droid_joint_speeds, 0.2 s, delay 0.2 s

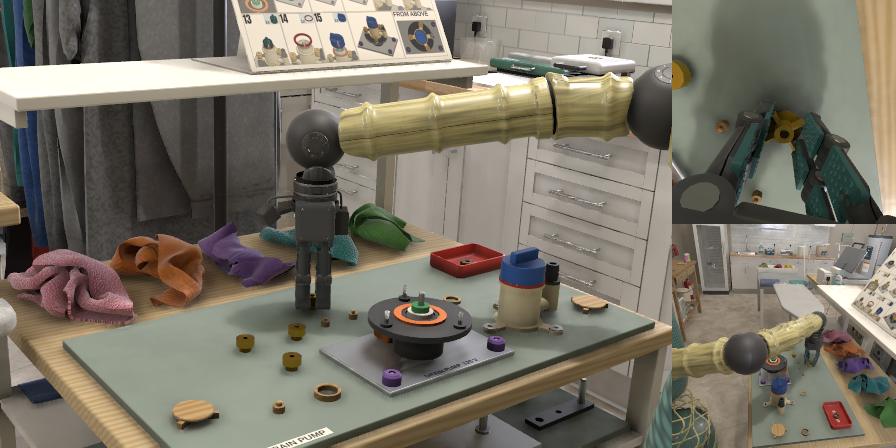R joints 122 39 57 90 -65 -80 -4, 817 -237 40, 0 0 -100, 71 -70 0, 30. Torso joints 406. Camera -42 660 533, 64 -71 -30, -73 -68 3

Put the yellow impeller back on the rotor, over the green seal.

[0.23, 0.13, 0.03, 0.27, 0.07, -0.13, 0.14, 1.00, 0.000]
